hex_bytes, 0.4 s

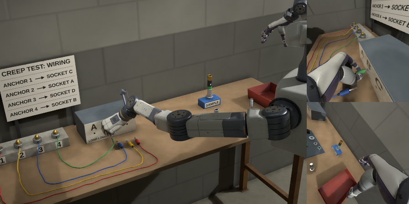R 577 663 1941, 0 100 0, -79 0 62, 96, tips 15 -12 123, 21 106 124, 4 106 125, -13 107 122, -28 104 102. L -252 965 1633, -23 87 44, 89 0 47, 1, tips 16 -35 124, 16 -58 126, 6 -45 62, -10 -43 56, -22 -42 51. Base. Camera 1022, -2 45 89, 100 4 0

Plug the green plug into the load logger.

80080080080080080000080080080080080080080080080080080080080080080086D812840800800800FFF800800800800800800800800800800800800800800800800800800
